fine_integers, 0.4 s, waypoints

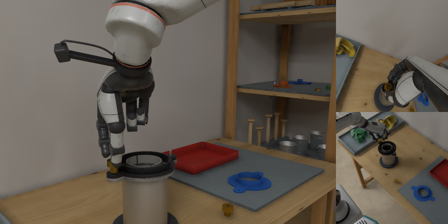R 593 229 200, 4 0 -100, 91 -41 3, 34, tips 21 39 176, 34 94 178, 9 94 177, -14 58 94, -31 55 84. Base. Camera 27 574 404, 74 -64 -18, -65 -76 0
59329,22915,19973,26157,17003,445,3368,2113,3862,17605,3412,9351,17757,909,9370,17744,-1372,5753,9379,-3054,5543,8423,0,0,0

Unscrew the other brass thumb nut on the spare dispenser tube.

59550,22872,19525,30387,6298,73,3337,2149,3881,17605,3411,9356,17755,908,9325,17737,-1376,5774,9317,-3037,5543,8408,11,-6,0
